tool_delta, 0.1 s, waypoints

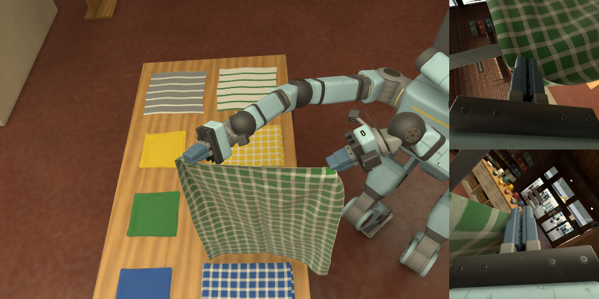R -158 771 558, -72 -18 -67, -18 -89 42, 2. L 178 777 517, -90 38 -22, 42 89 -15, 2. Camera 1433, -8 80 60, 100 10 0

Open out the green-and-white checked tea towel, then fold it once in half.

R517484517491506499501 L457513507501496502501
